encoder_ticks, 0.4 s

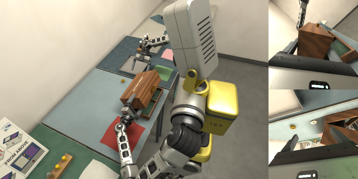R joints 87 76 -112 75 -35 69 -104, 423 -392 95, 11 70 -71, -99 15 0, 110. L joints 29 34 -60 104 -49 41 30, 326 -68 139, -13 -99 0, -49 6 -87, 91. Torso joints 469. Base. Camera 95 503 910, 27 -63 -73, -94 -33 -6
3032,2914,776,2900,1652,2830,864,110,2381,2431,1360,3233,1496,2511,2386,91,469,0,0,2048

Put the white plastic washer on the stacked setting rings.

2985,2831,780,2845,1668,2859,789,44,2386,2432,1356,3233,1493,2508,2395,88,469,0,0,2048
